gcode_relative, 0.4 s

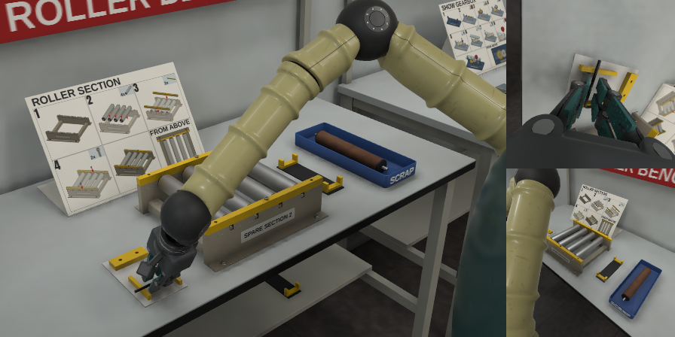R 680 338 36, 49 -10 -87, 85 -18 50, 15. Camera -59 959 783, 55 -69 -47, -78 -62 -1

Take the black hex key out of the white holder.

G91 G1 X5.2 Y-0.7 Z-8.6
